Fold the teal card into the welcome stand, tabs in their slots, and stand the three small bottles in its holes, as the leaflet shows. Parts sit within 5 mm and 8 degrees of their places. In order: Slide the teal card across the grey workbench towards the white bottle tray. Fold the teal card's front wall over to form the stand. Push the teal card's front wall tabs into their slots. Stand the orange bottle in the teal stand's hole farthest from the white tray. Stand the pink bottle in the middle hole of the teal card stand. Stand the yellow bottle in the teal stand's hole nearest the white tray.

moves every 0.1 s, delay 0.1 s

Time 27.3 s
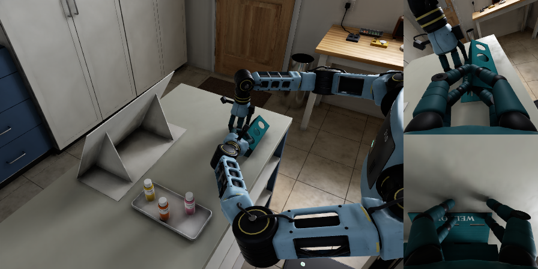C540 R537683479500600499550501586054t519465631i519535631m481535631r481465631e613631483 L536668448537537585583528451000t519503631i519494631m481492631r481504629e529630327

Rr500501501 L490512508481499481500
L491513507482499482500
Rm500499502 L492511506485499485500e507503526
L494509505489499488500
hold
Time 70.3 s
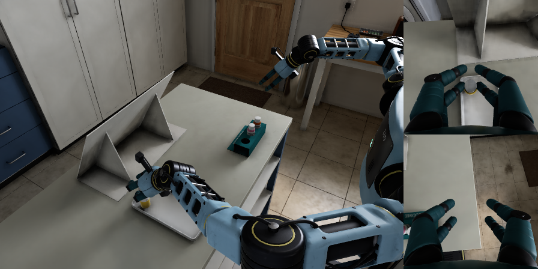C540 R568648512453582532558501581054t519465631i519535631m481535631r481465631e670607492 L452662387441568544560500580007t519512629i519490629m481483631r481517631e528602303

Lt500494497i500510494m500524488r500475488
L501494499t500495498i500508496m500522490r500478490
L501485500t500496499i500507497m500520491r500479491e501492500
L502471500t500497499i500506497r500480491e502486498
L504457502501501500500i500505498m500519492r500481492e503481497
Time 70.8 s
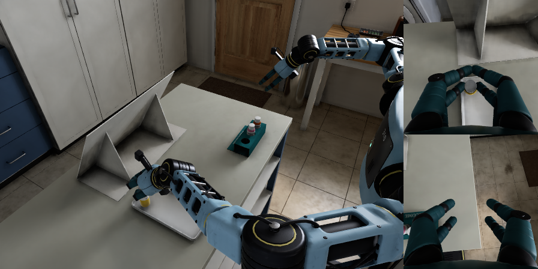C540 R567648512453582532558501581054t519465631i519535631m481535631r481465631e670607492 L452660387441568544559500580000t519508628i519496626m481484631r481516631e528601303

L514453509501504500500t500497499i500504498m500517493r500482492
L528461520500508500500t500498499i500503498m500516493r500483493
L542473530500511500500i500503498r500484493
L550485537500513500500t500499499i500502499m500515494r500485494
L554490540500514500500e499492508
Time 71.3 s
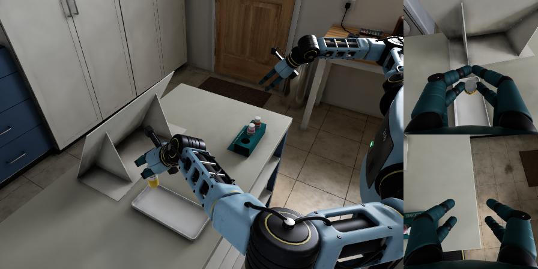C540 R568648512453582532558501581054t519465631i519535631m481535631r481465631e670607492 L462644395445567550567500575000t519508628i519495626m481483631r481516631e530594301

L555493540500515499500i500503499r500484494e498492512
L555493540500516499500t500497499i500505498m500517493r500482493e498491514
L555493540500516500500t500496499i500506497m500519492r500481492
L555493541500515500500
L555494541500515500500
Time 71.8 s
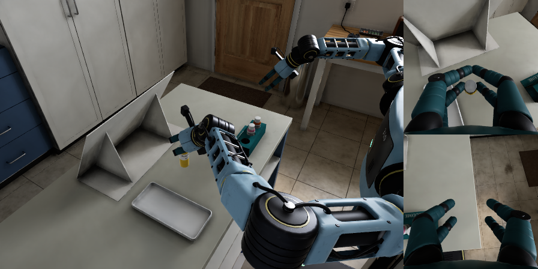C540 R568648512453582532558501581054t519465631i519535631m481535631r481465631e670607492 L486640413457567560581500558000t519508628i519496626m481483631r481516631e529591305

L555495541500514499500t500497499i500505498m500518493r500482492e497494527
L555497540501514499500t500498499i500503498m500516493r500483493e498493529
L555498540501513500500t500499499i500502499m500515494r500484493e499493532
L555499539501513500500r500485494e499497534
L556499540500513500500i500501499m500514494e501496538
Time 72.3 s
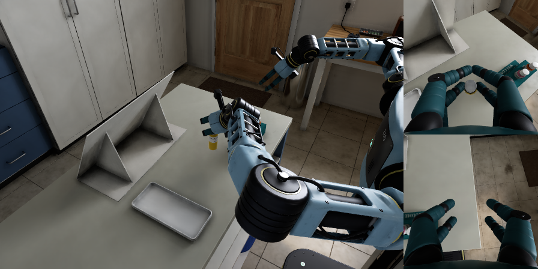C540 R568648513453582532558501581054t519465631i519535631m481535631r481465631e670607492 L510639432470567568592500540000t519508628i519495626m481483631r481516631e528588317

L555499540500513500500t500498499i500503498m500516493r500484493e502498539
L553499539500512500500t500496499i500505498m500518493r500482492e504499540
L549499535501511500500t500496498i500506497m500519492r500480491e505501536
L541499528501509499500t500496498i500507497m500520491e506501531
L530500520501507499500i500506497m500519492e505501523
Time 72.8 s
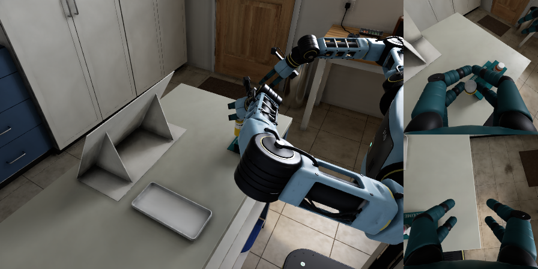C540 R568648513453582532558501581054t519465631i519535631m481535631r481465631e670607492 L533639449483568572597500523000t519508628i519496626m481483630r481516631e529587334

L519499512t500497499i500505498m500518492r500481492
L510499505
L504499500500501500500m500519492
hold
Lm500518492r500482492
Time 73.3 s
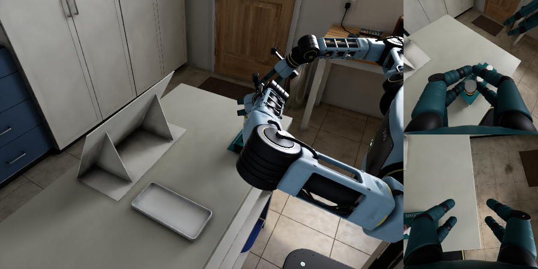C540 R568648513453582532558501581054t519465631i519535631m481535631r481465631e670607492 L539639454487568572598499519000t519508628i519496626m481483630r481516631e530587340

Lt500497499i500504498m500517493
L500503499t500498499r500483493
L500510498i500503498
L501519498m500516493
L501525498r500484493
L501526498i500504498m500517493r500483493
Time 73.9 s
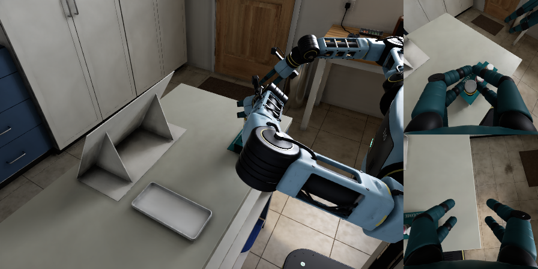C540 R568648513453582532558501581054t519465631i519535631m481535631r481465631e670607492 L539642454487568572598500518000t519508628i519496626m481483630r481516631e530589340

L501522498t500497499r500482493
L501515498i500505498m500518493r500482492e499508502
Le500502501
hold
Li500504498m500517493r500483493
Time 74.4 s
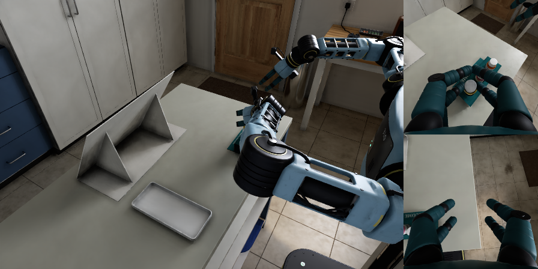C540 R568648513453582532558501581054t519465631i519535631m481535631r481465631e670607492 L540651454487568573598499518000t519508628i519496626m481483630r481516631e529594342

Lt500498499
Li500503498
Lm500516493r500484493
L500499498
Lm500517493r500483493
L499499498t500497499i500504498
Lm500518493r500482492
Li500505498
Li500504498
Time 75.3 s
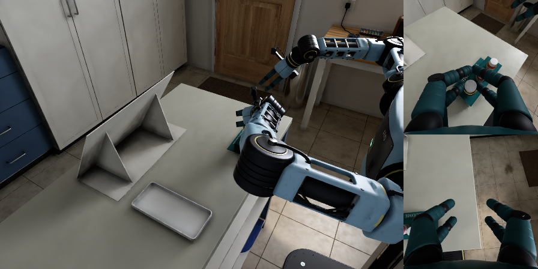C540 R568648513453582532558501581054t519465631i519535631m481535631r481465631e670607492 L539651454487568572598499518000t519508628i519496626m481483630r481516631e529593341

Lm500517493r500483493
Lt500498499i500503498
L501502498i500503499m500516494r500484493
L502504498
L502506499
L501506499
L500506499
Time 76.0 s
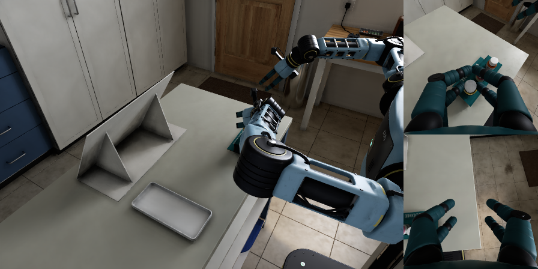C540 R568648513453582532558501581054t519465631i519535631m481535631r481465631e670607492 L539652454487568572598499518000t519508628i519495626m481483631r481516631e529594342

L500506498
L501506498
L501507498
L501507499
L500506499
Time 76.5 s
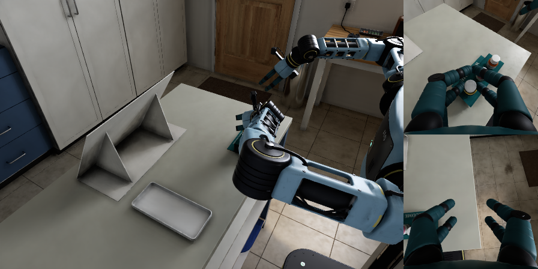C540 R568648513453582532558501581054t519465631i519535631m481535631r481465631e670607492 L539656454487568572598499518000t519508628i519495626m481483631r481516631e529596342

L500506499
L501506498
L501506498e500502501
L501506498e500502501
L501506499e501503504
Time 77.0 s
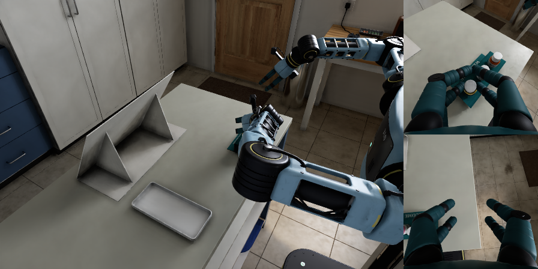C540 R568648513453582532558501581054t519465631i519535631m481535631r481465631e670607492 L539659454487568572598499518000t519508628i519495626m481483631r481516631e529598342

L501507499e500503501
L501507499
L500506498
L500506498
L500505499
